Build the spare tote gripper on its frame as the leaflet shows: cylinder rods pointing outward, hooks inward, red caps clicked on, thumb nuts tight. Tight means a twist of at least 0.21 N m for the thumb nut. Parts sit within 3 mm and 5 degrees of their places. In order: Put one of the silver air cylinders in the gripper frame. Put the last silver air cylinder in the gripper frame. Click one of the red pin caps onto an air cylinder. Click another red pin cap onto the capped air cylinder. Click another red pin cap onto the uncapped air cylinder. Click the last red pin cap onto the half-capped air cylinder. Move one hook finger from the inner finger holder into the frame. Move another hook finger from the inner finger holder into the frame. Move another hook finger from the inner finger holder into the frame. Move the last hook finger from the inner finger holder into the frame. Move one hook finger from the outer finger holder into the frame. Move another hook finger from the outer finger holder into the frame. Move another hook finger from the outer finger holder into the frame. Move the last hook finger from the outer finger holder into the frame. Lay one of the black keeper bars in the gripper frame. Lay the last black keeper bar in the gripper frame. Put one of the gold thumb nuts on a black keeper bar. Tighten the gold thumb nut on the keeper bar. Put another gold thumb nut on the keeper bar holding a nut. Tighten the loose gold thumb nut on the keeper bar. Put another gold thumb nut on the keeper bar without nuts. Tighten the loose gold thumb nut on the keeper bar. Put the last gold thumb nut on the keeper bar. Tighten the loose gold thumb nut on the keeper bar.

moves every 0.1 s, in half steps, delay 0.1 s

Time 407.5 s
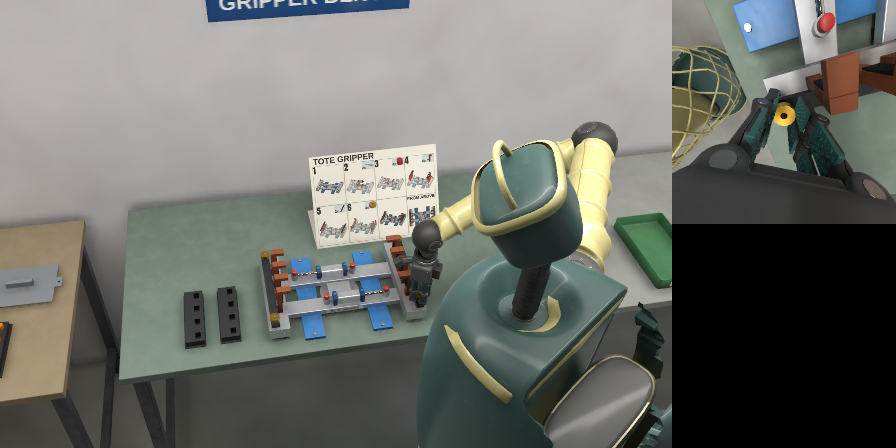C543 R570872575500600500535500594023e671759606

R497508499
R497506499
R496504501
hold
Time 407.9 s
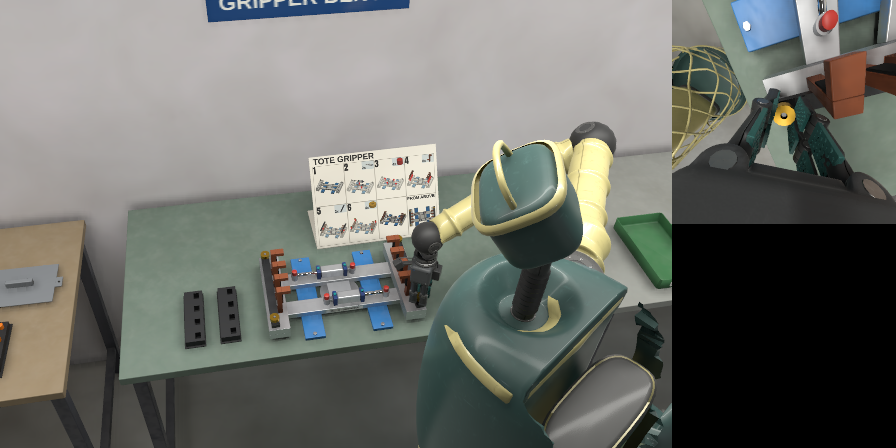C543 R570873575501600500535500594023e670760606

hold
hold
R497500499500500500515
R497500499500500500510
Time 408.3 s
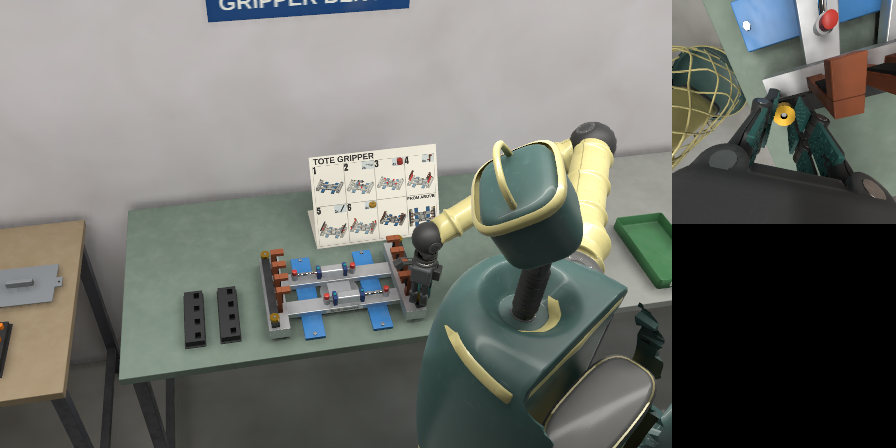C543 R570873575501600500535500594023e670760606

hold
hold
R500498500
R500494500
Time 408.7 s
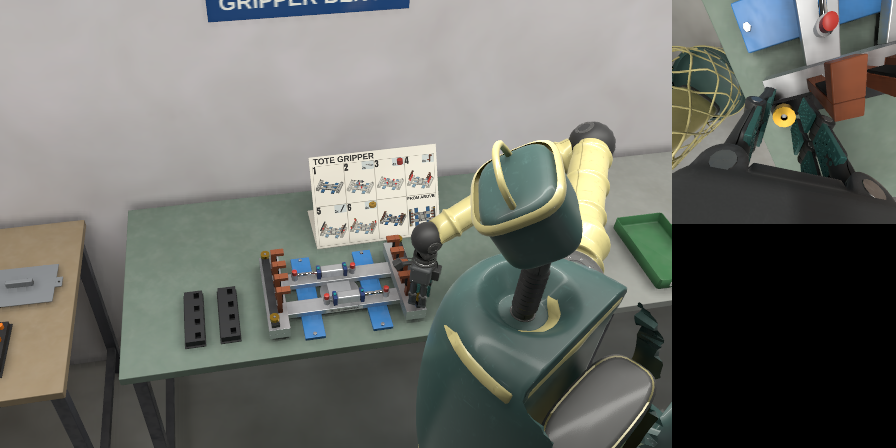C543 R570873575501600500535500594033e670760606

R500492500500500500482
R499494498
hold
hold
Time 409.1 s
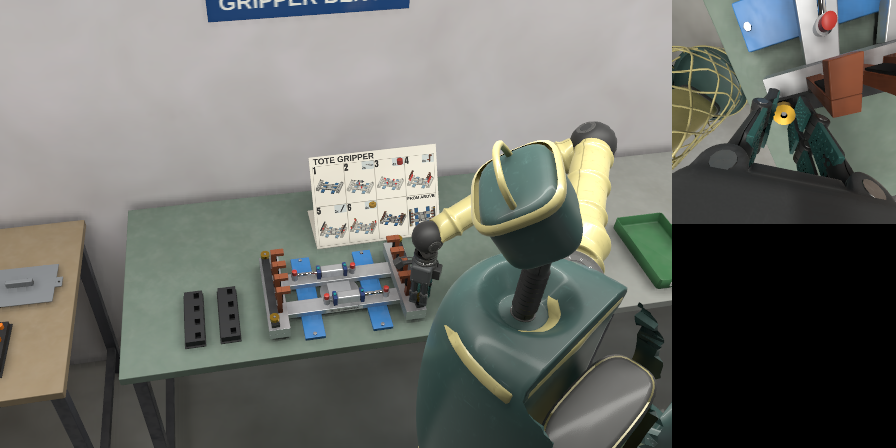C543 R570873575501600500535500594023e671760606

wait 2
R497498499501544502500e507510497
R497500499501586502500
R497500499501600502500e506514500
R497500499503602501500
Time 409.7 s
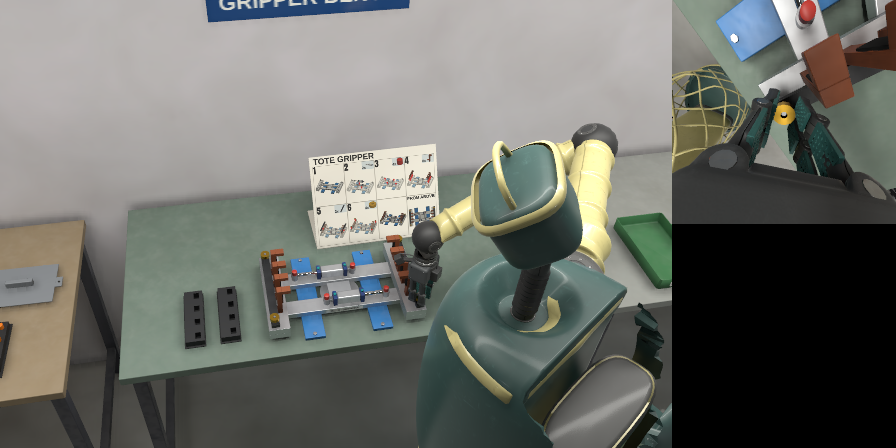C543 R570873575500600500562500578023e672761606

R497500499503602501500e507514495
R497500499500602500500
R497500499500604500500
R497500499501602502500e507514495
